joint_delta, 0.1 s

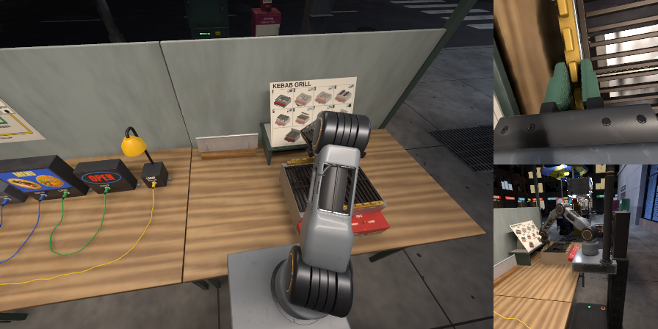R joints 21 46 89 -43 43 -79, 541 -277 159, 0 -50 -87, -100 1 0, 16. Torso joints 579. Base. Head -8 50. Camera 16 155 802, 64 -9 -77, -14 -99 0

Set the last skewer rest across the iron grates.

R500502500498498502484 B500500500
